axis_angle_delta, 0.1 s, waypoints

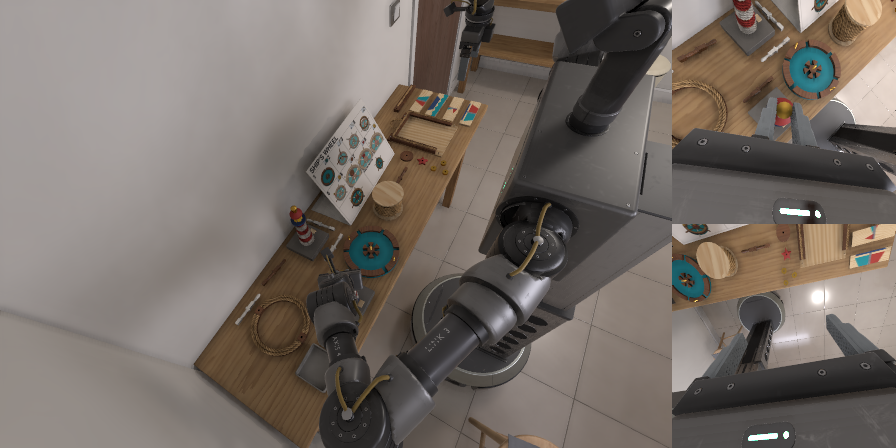R 339 -349 503, 0 0 -100, 0 -100 0, 110. L 440 316 248, 32 -48 -82, -82 -57 0, 20. Base. Camera 166 597 1118, 36 -41 -84, -87 -48 -14

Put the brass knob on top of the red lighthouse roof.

right position: 0.0 0.1 0.1; rotation: -0.98 0.22 -0.02 0.2
left position: 0.2 0.2 -0.3; rotation: 0.96 -0.26 0.10 0.8; gripper: 1.0
base: 0.0 0.0 0.0
